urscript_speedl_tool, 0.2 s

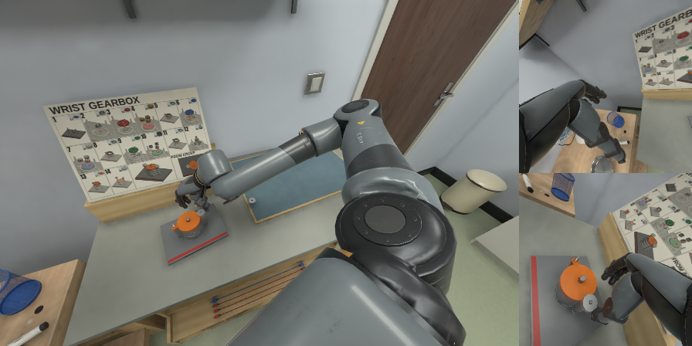R -217 504 349, 0 100 1, -96 0 29, 58, tips 16 6 123, 27 81 125, 6 81 125, -13 40 66. L -438 166 120, 0 100 0, 88 0 -47, 96, tips 17 13 122, 29 -106 123, 6 -107 125, -18 -107 121. Base. Head -38 45. Camera 598, 0 71 71, 100 0 0

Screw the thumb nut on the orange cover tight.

speedl(in_tool([0.010, -0.022, 0.001, 0.00, 0.00, 0.00]), a=5) # right
rq_move(111) # right
set_thumb([0.002, 0.007, 0.000]) # right
set_index([0.000, 0.000, 0.000]) # right
set_middle([0.000, 0.000, 0.000]) # right
set_ring([0.000, 0.000, 0.000]) # right
speedl(in_tool([0.000, 0.000, 0.000, 0.00, 0.00, 0.00]), a=5) # left
rq_move(0) # left
set_thumb([0.000, 0.000, 0.000]) # left
set_index([0.000, 0.000, 0.000]) # left
set_middle([0.000, 0.000, 0.000]) # left
set_ring([0.000, 0.000, 0.000]) # left
set_base([0.000, 0.000, 0.00])
set_head([0.00, 0.00])
